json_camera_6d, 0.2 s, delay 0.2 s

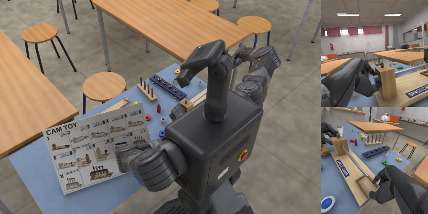R 324 -123 1635, -11 93 35, -96 -19 19, 12, tips 11 27 125, 15 64 125, 7 44 74, -10 40 66, -21 39 59. L 110 20 1467, 12 -10 99, 57 82 2, 11, tips 14 -29 124, 15 -66 125, 6 -45 63, -10 -43 56, -22 -42 51. Base. Camera 1878, 0 -70 -72
{"right": {"position": [0.324, -0.123, 1.635], "rotation": [-0.245, 0.314, -0.917, -0.963, -0.188, 0.193], "gripper": 0.012, "thumb": [0.011, 0.027, 0.125], "index": [0.015, 0.064, 0.125], "middle": [0.007, 0.044, 0.074], "ring": [-0.010, 0.040, 0.066], "little": [-0.021, 0.039, 0.059]}, "left": {"position": [0.110, 0.020, 1.467], "rotation": [0.813, -0.561, -0.157, 0.570, 0.822, 0.015], "gripper": 0.011, "thumb": [0.014, -0.029, 0.124], "index": [0.015, -0.066, 0.125], "middle": [0.006, -0.045, 0.063], "ring": [-0.010, -0.043, 0.056], "little": [-0.022, -0.042, 0.051]}, "base": [0.000, 0.000, 0.000]}

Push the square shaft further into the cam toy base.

{"right": {"position": [0.265, -0.148, 1.581], "rotation": [-0.185, 0.298, -0.936, -0.979, -0.144, 0.148], "gripper": 0.031, "thumb": [0.014, 0.015, 0.124], "index": [0.015, 0.078, 0.125], "middle": [0.007, 0.044, 0.074], "ring": [-0.010, 0.040, 0.066], "little": [-0.021, 0.039, 0.059]}, "left": {"position": [0.097, 0.006, 1.437], "rotation": [0.815, -0.558, -0.158, 0.566, 0.825, 0.008], "gripper": 0.017, "thumb": [0.015, -0.023, 0.124], "index": [0.015, -0.071, 0.125], "middle": [0.006, -0.044, 0.065], "ring": [-0.010, -0.042, 0.058], "little": [-0.021, -0.041, 0.052]}, "base": [0.000, 0.000, 0.000]}
